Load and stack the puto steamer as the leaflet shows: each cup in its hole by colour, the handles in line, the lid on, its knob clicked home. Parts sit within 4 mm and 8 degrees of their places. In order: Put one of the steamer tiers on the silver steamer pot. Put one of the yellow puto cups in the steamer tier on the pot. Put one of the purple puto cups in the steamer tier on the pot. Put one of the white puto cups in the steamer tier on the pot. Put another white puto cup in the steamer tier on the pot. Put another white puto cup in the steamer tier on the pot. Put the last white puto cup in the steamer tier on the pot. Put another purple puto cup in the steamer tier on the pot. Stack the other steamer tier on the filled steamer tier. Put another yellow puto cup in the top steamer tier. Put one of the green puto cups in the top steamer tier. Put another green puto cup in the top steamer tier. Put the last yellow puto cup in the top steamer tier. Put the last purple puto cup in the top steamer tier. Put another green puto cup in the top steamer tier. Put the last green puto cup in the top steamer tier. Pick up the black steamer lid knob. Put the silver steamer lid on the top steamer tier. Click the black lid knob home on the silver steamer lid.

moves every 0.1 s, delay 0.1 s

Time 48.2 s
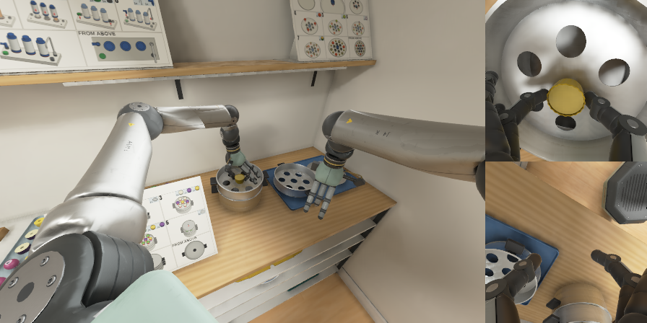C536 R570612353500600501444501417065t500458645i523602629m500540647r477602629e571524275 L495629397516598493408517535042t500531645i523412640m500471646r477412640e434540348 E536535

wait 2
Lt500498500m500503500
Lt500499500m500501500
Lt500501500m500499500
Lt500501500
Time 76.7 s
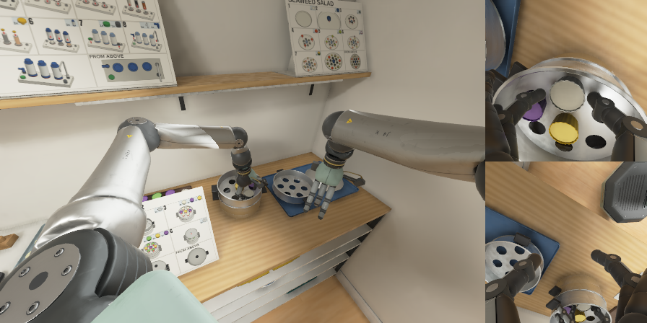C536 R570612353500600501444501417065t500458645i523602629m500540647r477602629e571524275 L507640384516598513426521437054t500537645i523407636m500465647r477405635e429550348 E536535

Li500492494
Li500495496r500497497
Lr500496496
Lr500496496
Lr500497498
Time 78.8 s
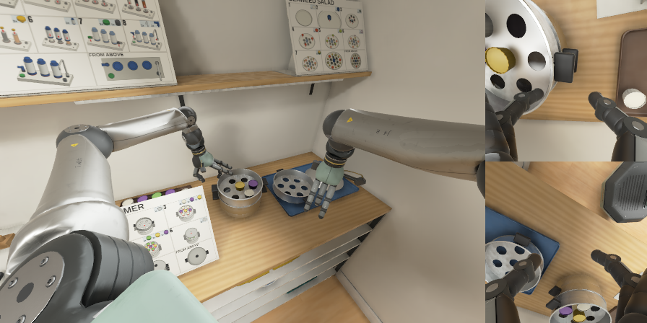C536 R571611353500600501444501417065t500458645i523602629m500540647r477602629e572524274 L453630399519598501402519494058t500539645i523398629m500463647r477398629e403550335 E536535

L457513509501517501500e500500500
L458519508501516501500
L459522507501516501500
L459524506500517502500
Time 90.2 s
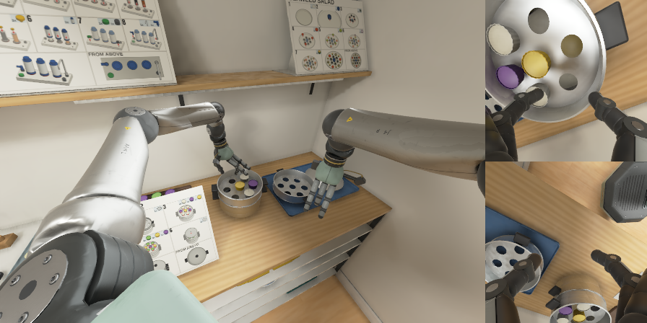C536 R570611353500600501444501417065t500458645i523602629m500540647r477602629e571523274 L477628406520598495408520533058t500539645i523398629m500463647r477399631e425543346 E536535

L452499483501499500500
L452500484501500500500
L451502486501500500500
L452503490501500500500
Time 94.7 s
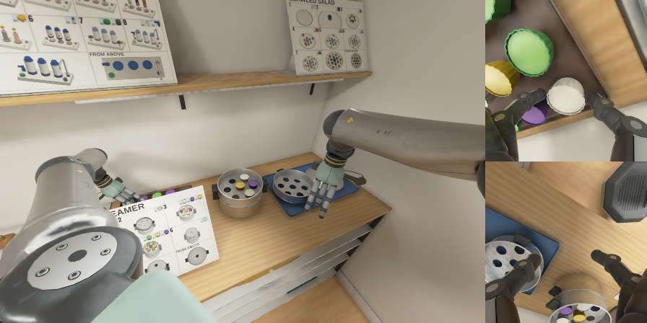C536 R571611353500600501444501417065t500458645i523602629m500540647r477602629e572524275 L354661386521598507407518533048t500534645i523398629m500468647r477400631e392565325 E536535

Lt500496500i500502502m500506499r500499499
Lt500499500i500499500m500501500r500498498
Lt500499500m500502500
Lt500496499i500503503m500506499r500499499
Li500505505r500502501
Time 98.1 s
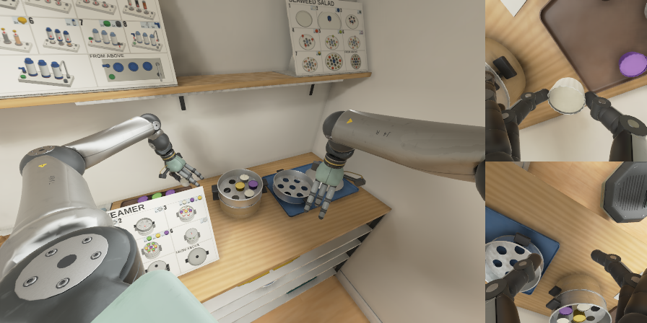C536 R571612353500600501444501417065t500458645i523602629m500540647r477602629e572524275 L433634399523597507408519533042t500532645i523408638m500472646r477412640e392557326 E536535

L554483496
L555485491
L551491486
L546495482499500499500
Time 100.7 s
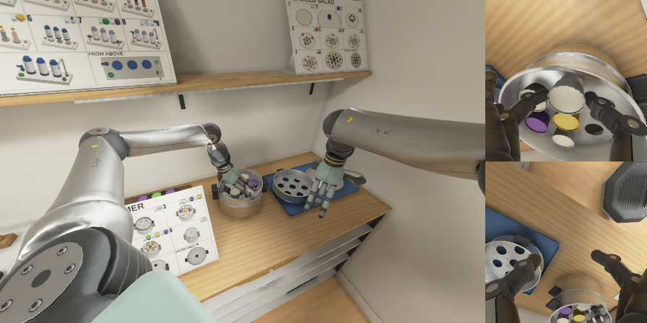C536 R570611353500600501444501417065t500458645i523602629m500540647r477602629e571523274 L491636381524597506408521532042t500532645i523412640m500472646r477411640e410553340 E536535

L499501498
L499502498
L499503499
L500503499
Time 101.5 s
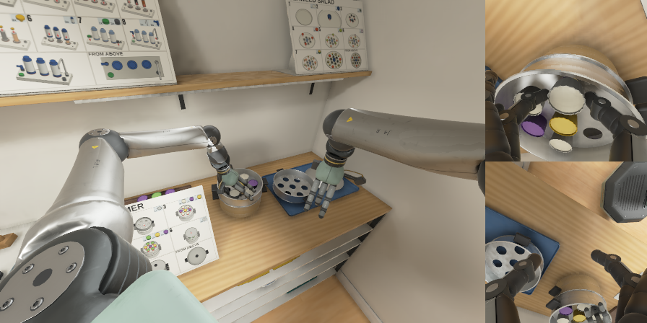C536 R570611353500600501444501417065t500458645i523602629m500540647r477602629e571523274 L490639381524597506408521532042t500532645i523412640m500472646r477411640e410554340 E536535

L500499499t500498500m500503500
Lt500500501m500501500
Lt500501500m500499500
hold
Lt500501500m500499500
Lt500502500m500499500
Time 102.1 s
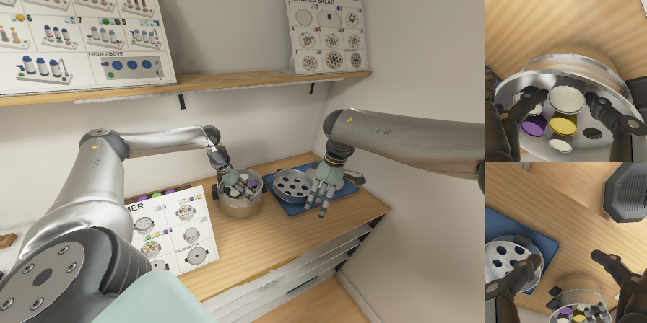C536 R570611353500600501444501417065t500458645i523602629m500540647r477602629e571523274 L490639381524597506408521532045t500533645i523412640m500470647r477411640e410554340 E536535

Lt500505500i500499499m500495500r500499499
Li500493495m500495500r500493495
L500499498t500503500i500490493r500490493
Lt500501500i500491494r500490492
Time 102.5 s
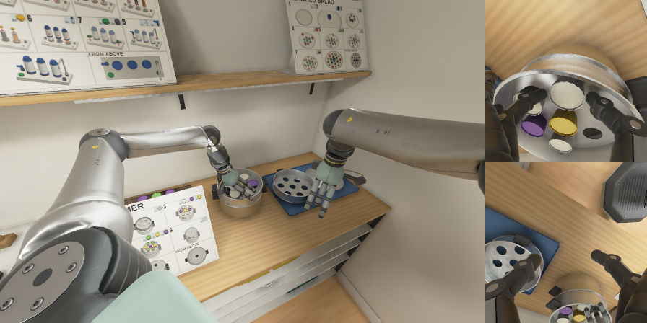C536 R570611353500600501444501417065t500458645i523602629m500540647r477602629e571523274 L490639381524597506408521532053t500537645i523408637m500466647r477408637e410554340 E536535

Li500493495r500493494
Li500495496m500499500r500495496
hold
Li500498498
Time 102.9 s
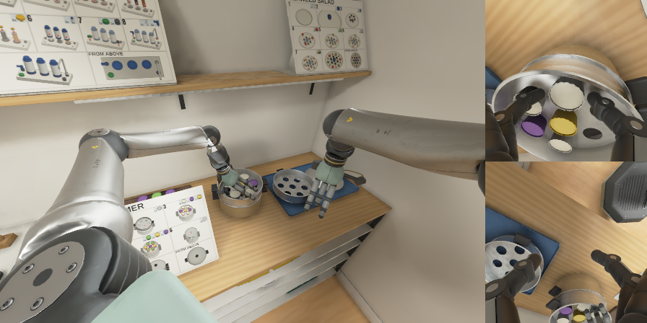C536 R570611353500600501444501417065t500458645i523602629m500540647r477602629e571523274 L490639381524597506408521532054t500537645i523399631m500465647r477398630e410554340 E536535

hold
L500495499t500502500i500499499m500498500
L499488499
L496480499m500498500
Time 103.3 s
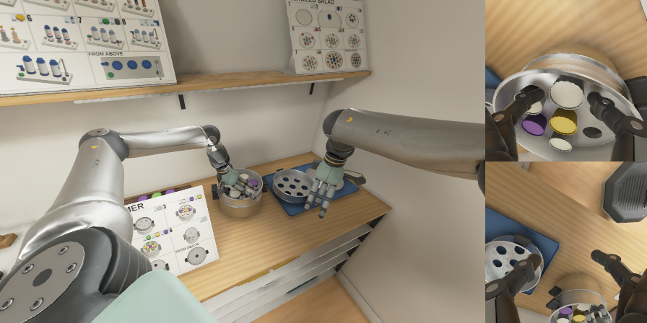C536 R570611353500600501444501417065t500458645i523602629m500540647r477602629e571523274 L490637381524597506408521532056t500538645i523398629m500464647r477398629e409554340 E536535

L493475499
L486477504
L476486512499501501500
L467493519e494496495
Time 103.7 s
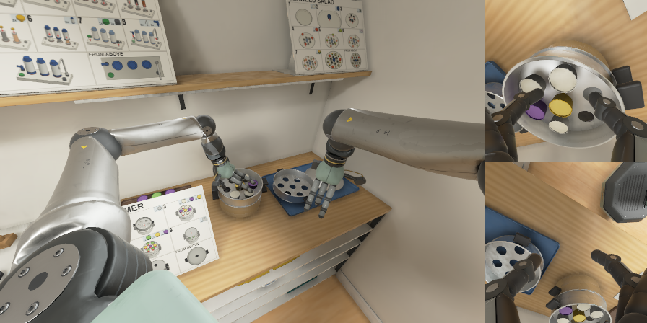C536 R570610353500600501444501417065t500458645i523602629m500540647r477602629e571523275 L481628385524597505408521533058t500539645i523398629m500463647r477398629e406552338 E536535

L462498523498501501500
L459499526498501501500
L458501526499501502500
L458501523499501502500
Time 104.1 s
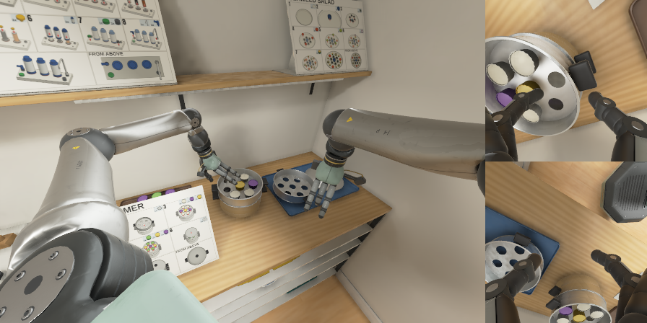C536 R571611353500600501444501417065t500458645i523602629m500540647r477602629e571523274 L466628395523597503408521533058t500539645i523398629m500463647r477398629e404552336 E536535

L455502517499501502500
L455505509499501502500
L454509498499501502500
L455512490499501501500
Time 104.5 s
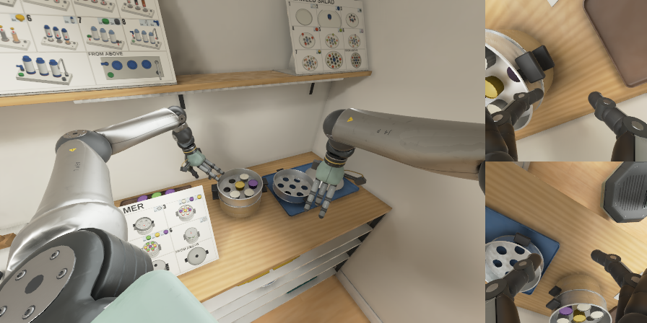C536 R571611353500600501444501417065t500458645i523602629m500540647r477602629e571523274 L446631400521598500408520535058t500539645i523398629m500463647r477398629e400553333 E536535

L454515485499501501500
L455516483499501502500
L455516483499501502500
L455515483498501502500
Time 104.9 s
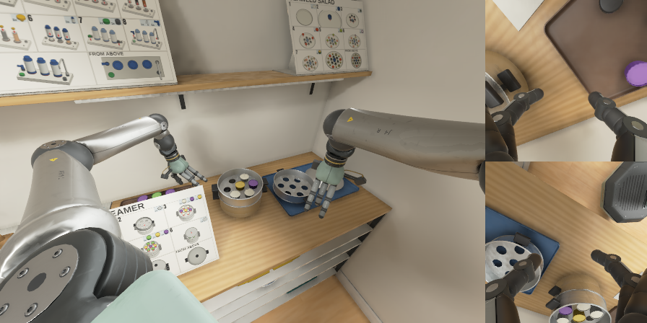C536 R571610353500600501444501417065t500458645i523602629m500540647r477602629e572523274 L426638394519598498409519536058t500539645i523398629m500463647r477398629e392557326 E536535

L456514484
L456512484499501501500
L454509483499501501500
L456508483498501501500
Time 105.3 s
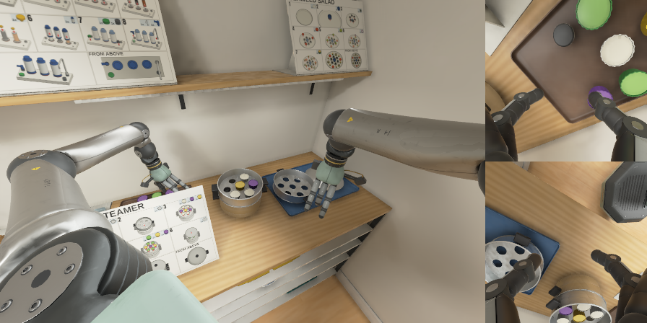C536 R571611353500600501444501417065t500458645i523602629m500540647r477602629e571523274 L406644387518598495409518537058t500539645i523398629m500463647r477398629e386558319 E536535

L459509484498501502500
L468514487
L480522491
L491525495
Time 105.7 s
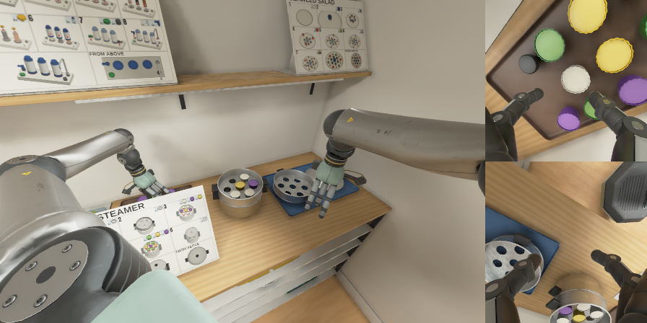C536 R571611353500600501444501417065t500458645i523602629m500540647r477602629e572523275 L392651382516598493409518537058t500539645i523398629m500463647r477398629e384559316 E536535

L498523497
L500518498
L500513499
L501507499
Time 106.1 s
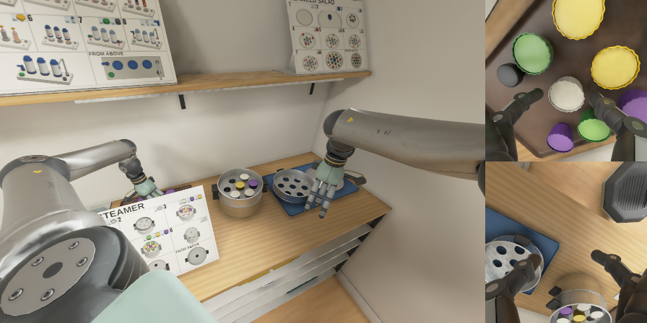C536 R571611353500600501444501417065t500458645i523602629m500540647r477602629e572523274 L391660382516598493409518537058t500539645i523398629m500463647r477398629e385560318 E536535

L501502498
hold
hold
hold
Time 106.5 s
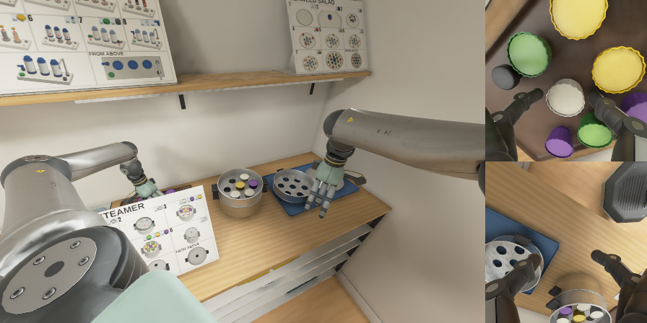C536 R571611353500600501444501417065t500458645i523602629m500540647r477602629e572523274 L391661382516598493409517537055t500537645i523398629m500464647r477398629e385560318 E536535

Lt500496500m500504500
Lt500495500m500505500
Lt500495500m500505500
Lt500495500m500505500
Lt500498500m500503500
Lt500495499i500504503m500507499r500502502
Lt500498500i500499500m500502500r500500499
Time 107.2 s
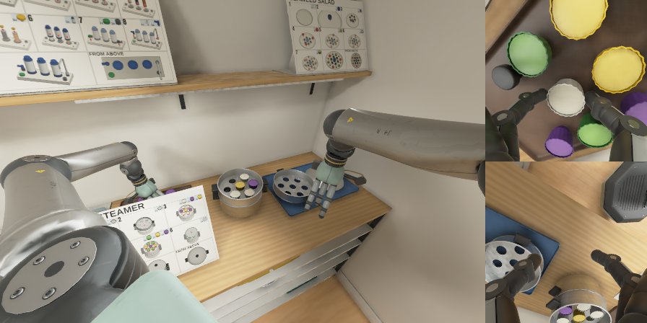C536 R571611353500600501444501417065t500458645i523602629m500540647r477602629e572523274 L391661382516598493409517537045t500533645i523398630m500470647r477398630e385560318 E536535

Lt500496499i500501501m500505499r500501500
Lt500496499i500504503m500506498r500503502
Lt500495499i500506505m500507498r500503502
Li500506505r500502502
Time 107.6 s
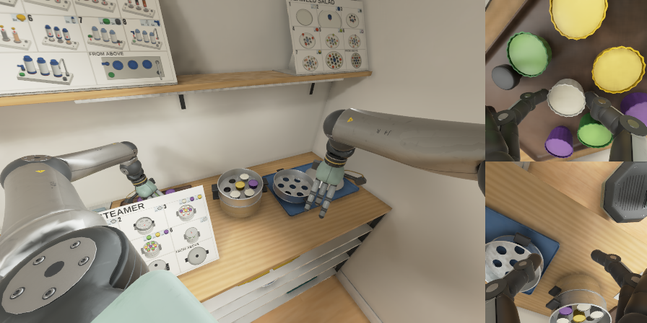C536 R571611353500600501444501417065t500458645i523602629m500540647r477602629e572523274 L391661382516598493409517537043t500532645i523403633m500471646r477406636e385560318 E536535

Li500506504m500506499
Li500507505r500499499
Li500507504
hold
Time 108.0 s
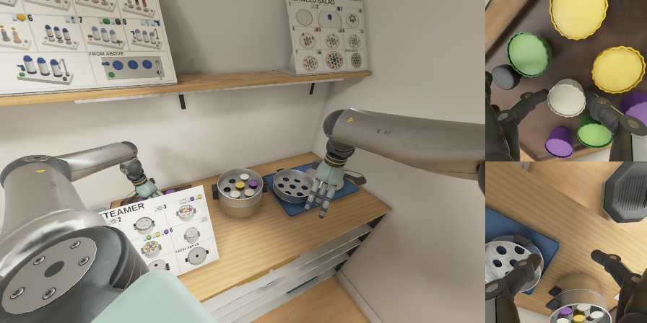C536 R571611353500600501444501417065t500458645i523602629m500540647r477602629e572523274 L391661382516598493409517537043t500532645i523409638m500471646r477408638e385560318 E536535

L500496498i500504502r500499499
L500491498
L501484498
L502478499
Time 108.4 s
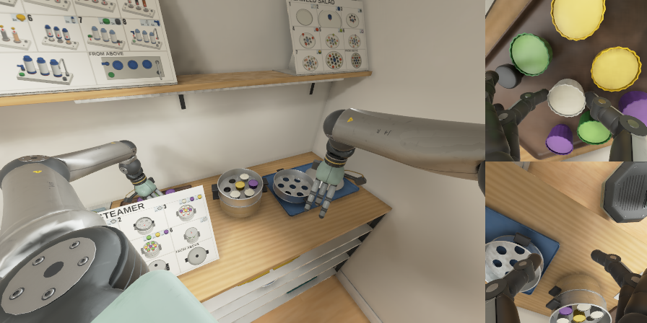C536 R571611353500600501444501417065t500458645i523602629m500540647r477602629e572523274 L391657382516598493409517537043t500532645i523413640m500471646r477411640e385560317 E536535

L503474499
L506470500500499500500
L516473504500496500500
L530483508500491500500
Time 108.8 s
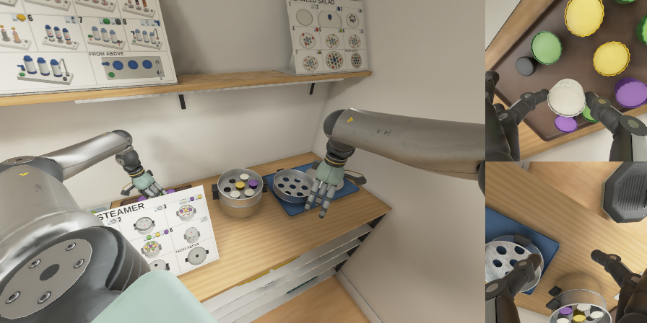C536 R571610353500600501444501417065t500458645i523602629m500540647r477602629e572523275 L395647383516598494408517535043t500532645i523413640m500471646r477411640e384559316 E536535

L540489512500487499500
L544490514500485499500
L545488514500484499500
L544486513500484499500
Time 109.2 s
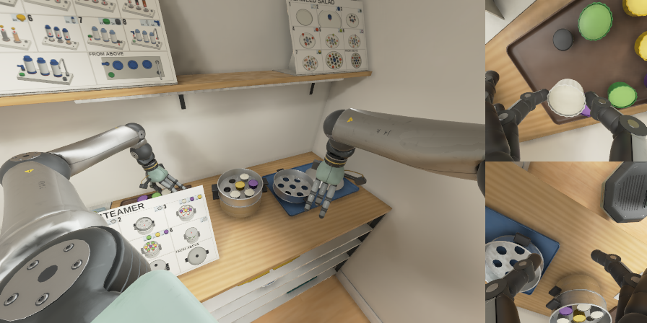C536 R571611353500600501444501417065t500458645i523602629m500540647r477602629e571523274 L413642389518598498403518514043t500532645i523413640m500471646r477411640e387558320 E536535

L543484512500485499500
L543482512500485499500e515492517
L543480512500485499500e516491517
L543480512500485500500e517491517
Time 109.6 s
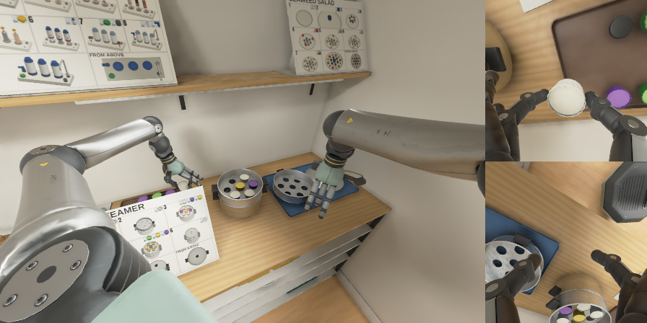C536 R571612353500600501444501417065t500458645i523602629m500540647r477602629e572524275 L431637395519598502402519491043t500532645i523413640m500471646r477411640e392557326 E536535

L542482512500484500500e519492518
L544481512501484499500
L545484510500485499500
L547487510500485499500
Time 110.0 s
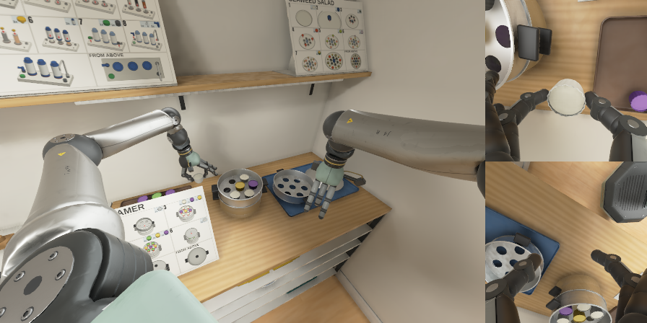C536 R571611353500600501444501417065t500458645i523602629m500540647r477602629e572524274 L453628402519598507408520466043t500532645i523413640m500471646r477411640e400553333 E536535

L547492509500485499500
L547495509501484499500e531489519
L546497508501485500500e532489518
L544497507501486499500e533493517
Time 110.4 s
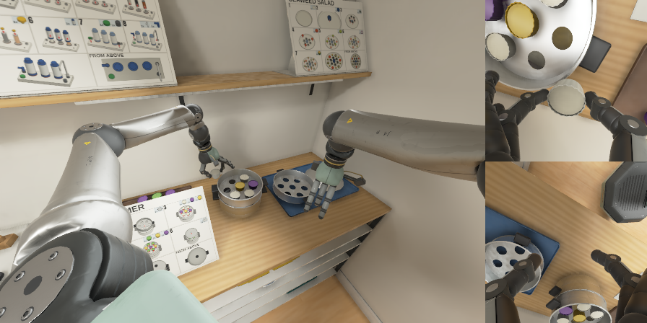C536 R571611353500600501444501417065t500458645i523602629m500540647r477602629e571524274 L471627406517598511417520448043t500532645i523413640m500471646r477411640e413549341 E536535

L538503505500488499500
L531509504500491499500
L520515503500494500500
L510518501501497500500
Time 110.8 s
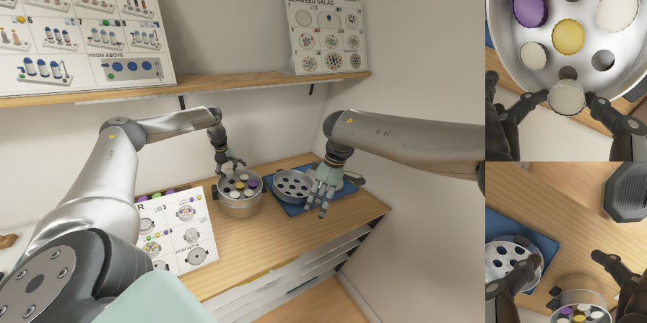C536 R570611353500600501444501417065t500458645i523602629m500540647r477602629e571523274 L484632409516598513426520436043t500532645i523413640m500471646r477411640e423549346 E536535

L503517500
L500513498
L500507498
L500503498
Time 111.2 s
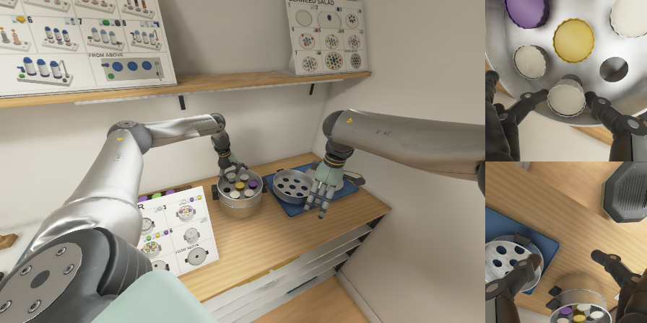C536 R570611353500600501444501417065t500458645i523602629m500540647r477602629e571523274 L485637409516598513426521436043t500532645i523413640m500471646r477411640e424551346 E536535

hold
hold
hold
L501499498
L502500497
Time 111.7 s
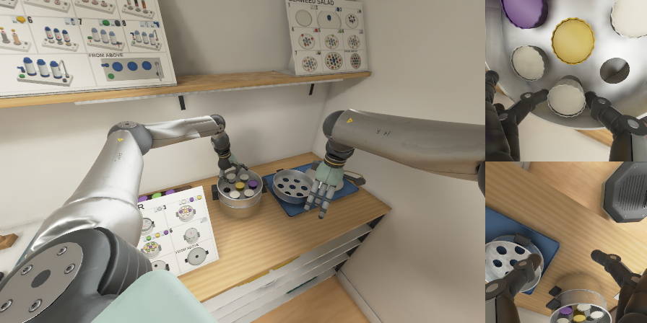C536 R570611353500600501444501417065t500458645i523602629m500540647r477602629e571523274 L485638409516598514426521436043t500532645i523413640m500471646r477411640e424552346 E536535

L502500497
L501500498
L500502498
L500503498
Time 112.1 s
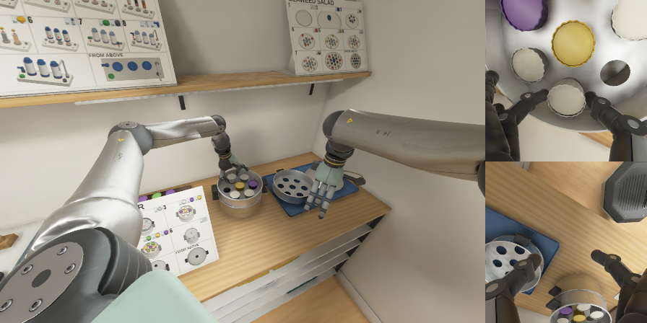C536 R570611353500600501444501417065t500458645i523602629m500540647r477602629e571523274 L485639409516598514426521436043t500532645i523413640m500471646r477411640e424552347 E536535

hold
L500500499
hold
L500499498
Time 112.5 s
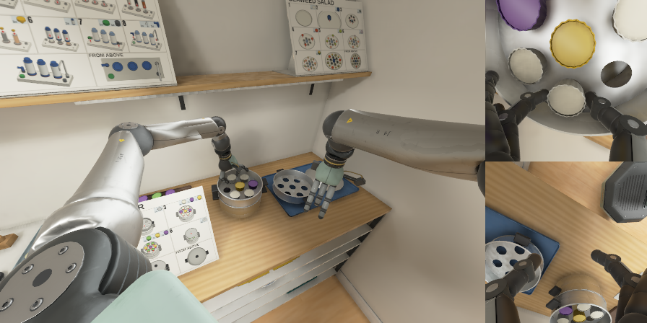C536 R570611353500600501444501417065t500458645i523602629m500540647r477602629e571523274 L485640409516598514426521436043t500532645i523413640m500471646r477411640e424552347 E536535

hold
L500499498
Lt500496500m500504500r500497498
Lt500499500m500501500r500499499
Lt500501500m500500499r500499500
Lm500500499
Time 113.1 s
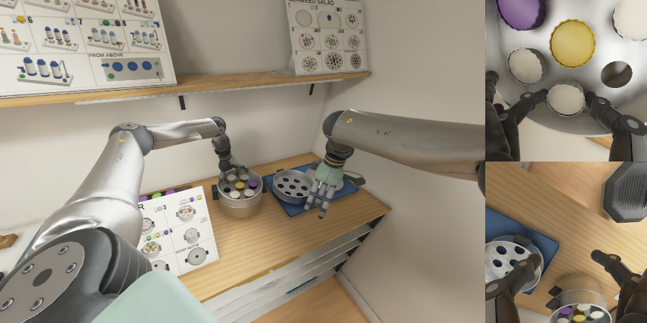C536 R570611353500600501444501417065t500458645i523602629m500540647r477602629e571523274 L485640409516598514426521436044t500532645i523413640m500470647r477411640e424553347 E536535

Lt500501500m500499500
Lt500501500r500500501
Lt500504500m500497500r500499500
Lt500504500m500496500
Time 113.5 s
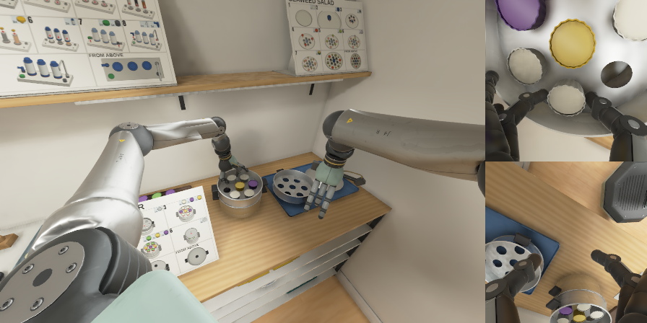C536 R570611353500600501444501417065t500458645i523602629m500540647r477602629e571523274 L485640409516598514426521436046t500533645i523413640m500469646r477410639e424553347 E536535

Li500496498r500497498
Li500492495m500497500r500492494
Li500488492r500492494
Li500489492r500492493
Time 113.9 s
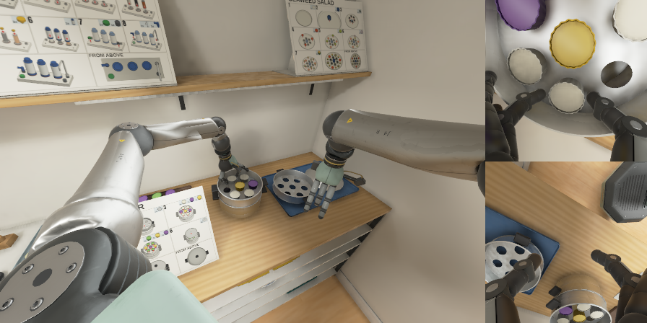C536 R570611353500600501444501417065t500458645i523602629m500540647r477602629e571523274 L485640409516598514426521436053t500536645i523408637m500466646r477406636e424553347 E536535

Lr500493494
Li500496497r500496497
Li500498498r500496496
L500497498t500502500i500499499m500498500r500496497
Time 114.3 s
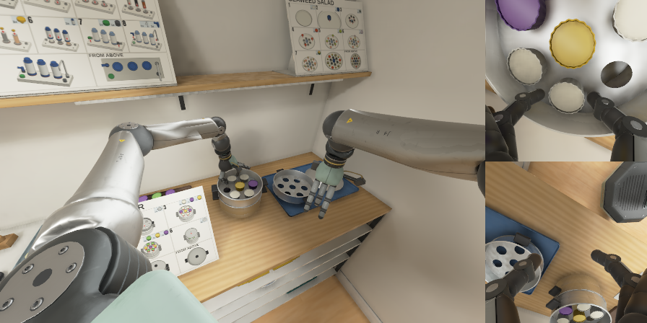C536 R570611353500600501444501417065t500458645i523602629m500540647r477602629e571523274 L485640409516598514426521436054t500537645i523398630m500465646r477401632e424553347 E536535

L500492498t500503500
L499485498i500499499
L497478497
L493475495500501500500
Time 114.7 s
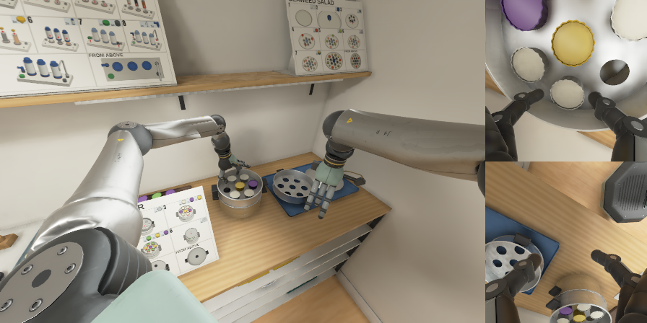C536 R570611353500600501444501417065t500458645i523602629m500540647r477602629e571523274 L485636408516598514426521436058t500539645i523398629m500464646r477398629e423551346 E536535

L481480493500504500500
L468488491501508501500
L458495490501511501500
L454498490501512501500
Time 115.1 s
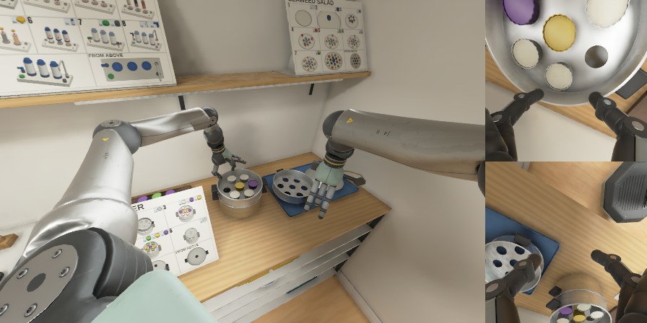C536 R570611353500600501444501417065t500458645i523602629m500540647r477602629e571523274 L472629406517598513419521445058t500539645i523398629m500463646r477398629e412550341 E536535

L452500491501512501500
L451501492502513501500
L451504493502513501500
L451507495501512501500
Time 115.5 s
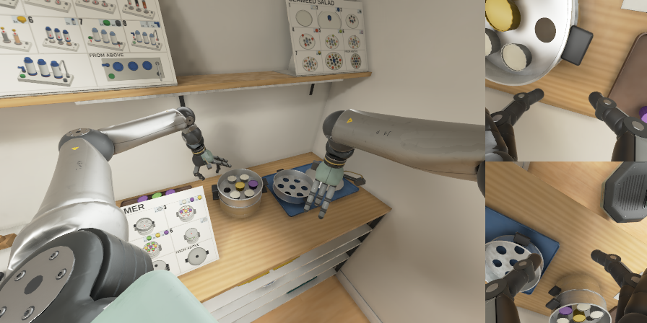C536 R571611353500600501444501417065t500458645i523602629m500540647r477602629e571523274 L451630403518598512410521462058t500539645i523398629m500463646r477398629e399553332 E536535

L450511497501512501500
L451513498502513501500
L451514499502513501500
L452513500502512501500
